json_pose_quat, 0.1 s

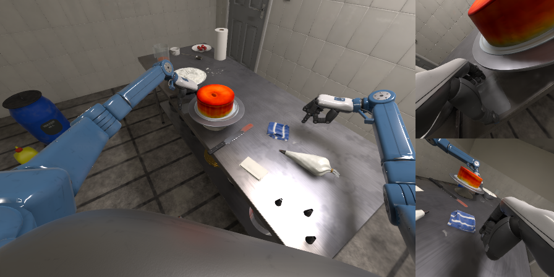R 879 -327 76, 4 41 -91, 35 85 40, 0, tips 30 62 114, 24 68 177, 9 62 105, -14 57 94, -32 55 85. L 946 328 20, 3 2 -100, -63 78 0, 118, tips 21 3 177, 30 -136 178, 6 -136 178, -18 -137 173, -39 -136 151. Camera 137 18 656, 65 16 -75, 23 -97 0
{"right": {"position": [0.879, -0.327, 0.076], "rotation": [0.017, -0.181, -0.960, -0.211], "gripper": 0.000, "thumb": [0.030, 0.062, 0.114], "index": [0.024, 0.068, 0.177], "middle": [0.009, 0.062, 0.105], "ring": [-0.014, 0.057, 0.094], "little": [-0.032, 0.055, 0.085]}, "left": {"position": [0.946, 0.328, 0.020], "rotation": [0.016, -0.334, 0.943, 0.005], "gripper": 0.118, "thumb": [0.021, 0.003, 0.177], "index": [0.030, -0.136, 0.178], "middle": [0.006, -0.136, 0.178], "ring": [-0.018, -0.137, 0.173], "little": [-0.039, -0.136, 0.151]}}

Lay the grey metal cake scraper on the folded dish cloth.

{"right": {"rotation": [0.017, -0.181, -0.960, -0.212], "middle": [0.009, 0.062, 0.106]}, "left": {"position": [0.946, 0.328, 0.015], "rotation": [0.016, -0.333, 0.943, 0.006], "thumb": [0.021, 0.002, 0.177], "ring": [-0.018, -0.136, 0.173], "little": [-0.039, -0.138, 0.151]}}
